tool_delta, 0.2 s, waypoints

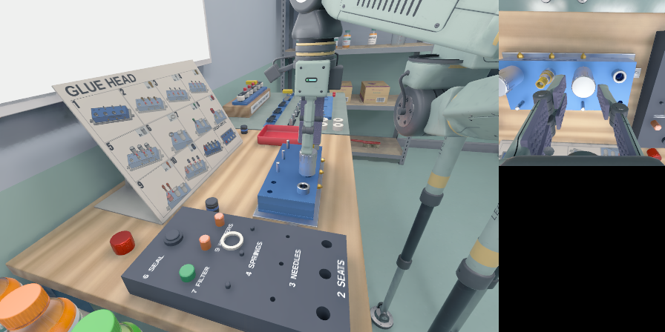R 107 186 432, 0 100 0, -30 0 -95, 41. Base. Camera 277, -3 48 88, 100 6 0

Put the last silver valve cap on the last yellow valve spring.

R477475485500500471506 B500500500
